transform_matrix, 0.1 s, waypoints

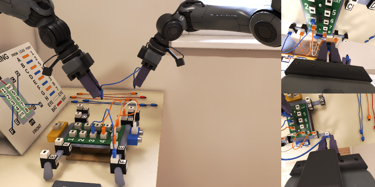R 452 102 185, 0 47 -88, 100 1 0, 13. L 338 218 186, 0 -54 -84, 100 0 0, 13. Base. Camera -417 -10 504, 92 11 -38, 12 -99 0
right matrix: -0.009 1.000 0.000 0.452 0.884 0.008 0.468 0.102 0.468 0.004 -0.884 0.185; gripper: 0.013
left matrix: -0.004 1.000 0.000 0.338 0.844 0.003 -0.536 0.218 -0.536 -0.002 -0.844 0.186; gripper: 0.013
base: 0.000 0.000 0.000

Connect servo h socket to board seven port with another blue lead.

right matrix: -0.011 1.000 -0.013 0.446 0.880 0.015 0.475 0.107 0.475 -0.006 -0.880 0.170; gripper: 0.000
left matrix: -0.004 1.000 -0.001 0.329 0.844 0.003 -0.536 0.207 -0.536 -0.003 -0.844 0.171; gripper: 0.000
